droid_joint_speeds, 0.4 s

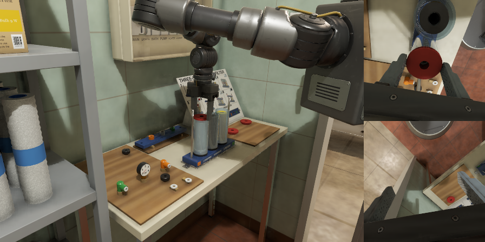R joints 139 24 -85 138 -66 47 -142, 291 -125 423, 0 0 -100, 0 100 0, 110. L joints 113 57 -121 130 -73 2 -81, 398 367 177, 0 0 -100, -88 -48 0, 60. Torso joints 756. Base. Camera -445 726 481, 89 -30 -34, -31 -95 1

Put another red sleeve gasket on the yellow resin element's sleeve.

[0.00, 0.00, 0.00, 0.00, 0.00, 0.00, 0.00, 0.00, 0.06, 0.00, 0.02, 0.02, -0.04, 0.06, 0.02, 0.36, 0.000, 0.000, 0.000, 0.000]
